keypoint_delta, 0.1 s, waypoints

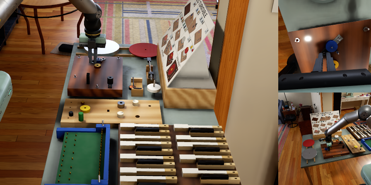R -165 847 1681, -1 100 0, 100 0 -3, 9. Base. Camera 1673, 2 51 86, 100 -5 0

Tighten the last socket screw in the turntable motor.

R498500502511500505490500495 B500500500
